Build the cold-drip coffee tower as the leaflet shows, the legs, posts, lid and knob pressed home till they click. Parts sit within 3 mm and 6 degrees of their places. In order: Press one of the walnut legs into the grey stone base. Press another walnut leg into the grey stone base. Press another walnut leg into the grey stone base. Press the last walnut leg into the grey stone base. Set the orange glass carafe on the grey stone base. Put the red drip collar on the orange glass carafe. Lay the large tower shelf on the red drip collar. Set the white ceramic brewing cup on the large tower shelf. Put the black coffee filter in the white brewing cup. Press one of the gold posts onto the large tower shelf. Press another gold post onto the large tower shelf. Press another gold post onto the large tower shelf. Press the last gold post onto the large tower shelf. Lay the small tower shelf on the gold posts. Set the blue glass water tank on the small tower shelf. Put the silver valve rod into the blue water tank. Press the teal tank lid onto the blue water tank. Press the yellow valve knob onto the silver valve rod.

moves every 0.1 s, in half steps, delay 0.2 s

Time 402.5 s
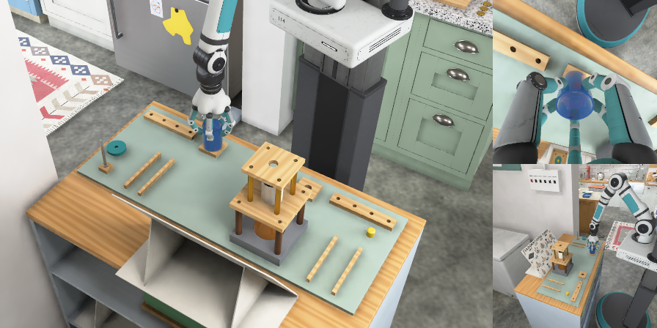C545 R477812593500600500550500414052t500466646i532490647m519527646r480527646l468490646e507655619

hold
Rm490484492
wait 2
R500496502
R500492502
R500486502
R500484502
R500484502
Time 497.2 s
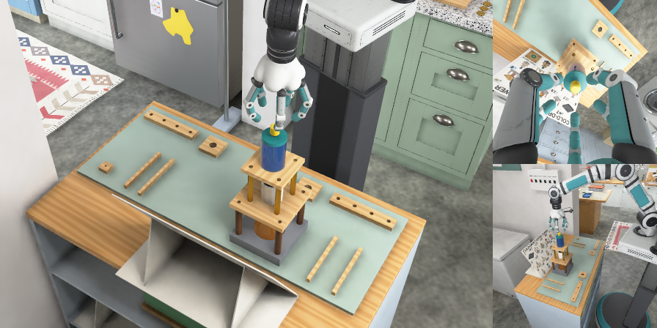C545 R516726512497600501563503423070t500457647i541487647m525534647r475535647l459487647e542634607

hold
R505488520t500497500i503499500m502503500r498503500l497499500
R510480537498500496500t500493500i507498500m504506500r496506500l494498500
R515476557t500490500i509497500m506508500r494508500l491497500
R518480573500500496500t500489500i511497500m507509500r493509500l489496500
R521488579t500489500i511496500m507509500r493509500l489496500
R521496579t500489500i512496500m507510500r493510500l489496500
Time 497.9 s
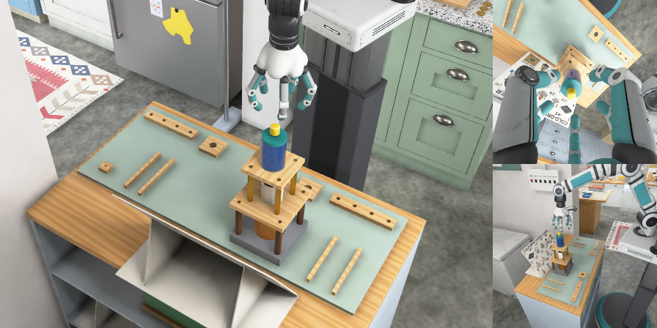C545 R519722520499600500563501423085t500449647i547484647m529541647r471541647l453485647e543630613

R523500577t500489500i511496500m507510500r493510500l489496500
R523500579t500489500i511496500m507510500r493510500l488496500
R523500579t500489500i511497500m507509500r493509500l488496500
R521500581t500488500i511497500m507509500r493509500l489497500
R521502579t500489500i511497500m507509500r493509500l489497500
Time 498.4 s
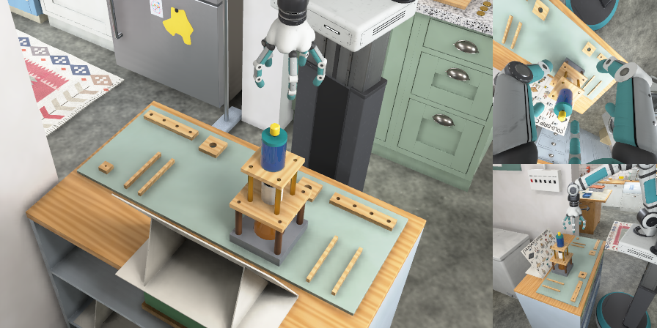C545 R524722541500600500563500423120t500432647i564479647m540555647r460555647l436479647e548621631

R521502577t500489500i511496500m507510500r493509500l489497500
R518502561t500491500i511496499m507509499r493509499l489496499
R510502539t500491500i511496499m506509499r494509499l490496499
R505500520t500492498i510497497m506509497r494509497l490497497
Rt500491496i510497495m506509495r494509495l490497495
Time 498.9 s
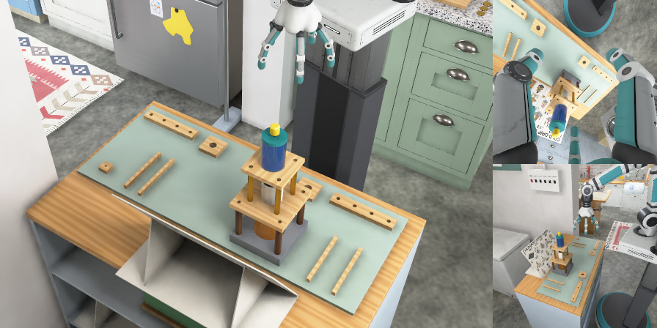C545 R529723560500600500563500423156t500414647i582473647m551569647r449569647l418473647e552617648

Rt500487492i510497493m507509493r494509493l489497493
Rt500486491i511496492m507509492r493510492l489496492
Rt500486491i512496492m507510492r493510492l488496492
Rt500488491i512496492m507510492r492510492l488496492
Rt500489491i513496492m508511492r492511492l487496492
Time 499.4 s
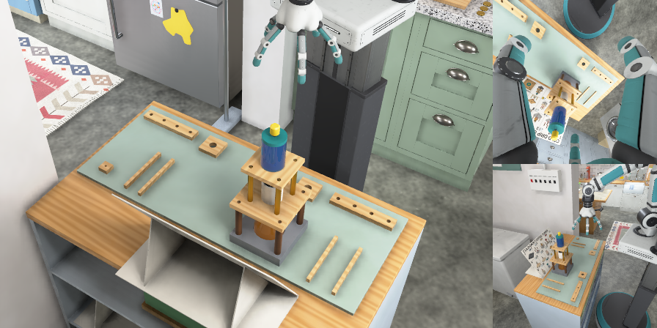C545 R530723561500600501563500423158t500397638i597468639m560583639r440583639l403468639e553617650

Rt500492493i510497493m506508493r494508493l490497493
hold
hold
hold
hold
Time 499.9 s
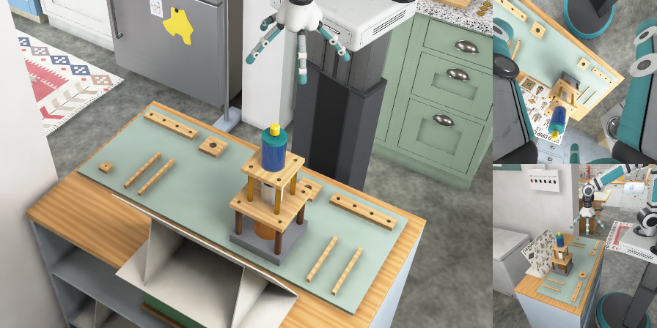C545 R530723561500600501563500423158t500383627i612464629m569595629r431594630l388464629e553617650

hold
hold
hold
hold
hold
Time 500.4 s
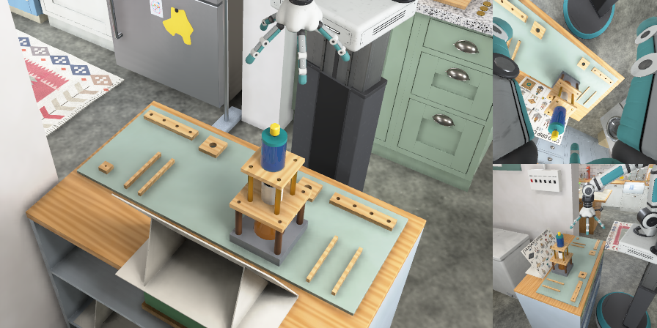C545 R530723561500600501563500423158t500383627i613463628m569595629r432594630l387463628e553617650

hold
hold
hold
hold
hold
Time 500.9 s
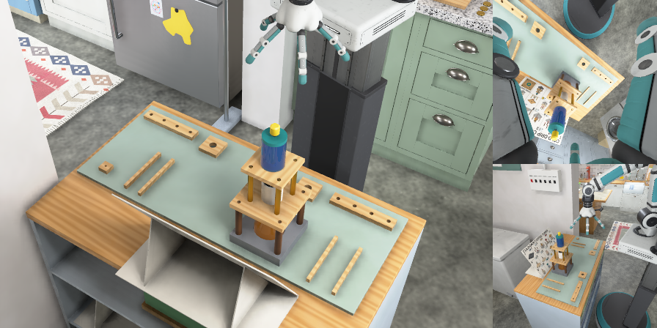C545 R530723561500600501563500423158t500383627i613463628m569595629r432594630l387463628e553617650

done
